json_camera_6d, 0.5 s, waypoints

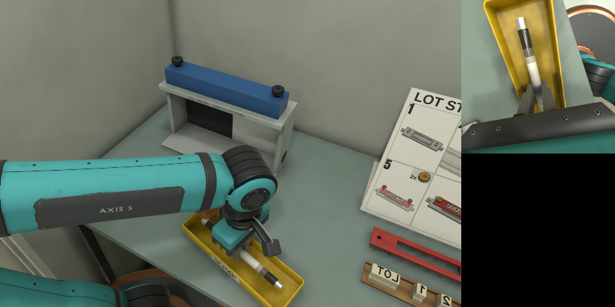R 18 200 656, -2 72 70, -69 50 -53, 15. Camera 627, 2 -72 -69
{"arm": {"position": [0.018, 0.200, 0.656], "rotation": [0.726, 0.488, -0.484, -0.687, 0.498, -0.529], "gripper": 0.015}}

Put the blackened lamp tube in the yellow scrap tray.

{"arm": {"position": [0.018, 0.202, 0.657], "rotation": [0.726, 0.488, -0.485, -0.688, 0.500, -0.526], "gripper": 0.009}}
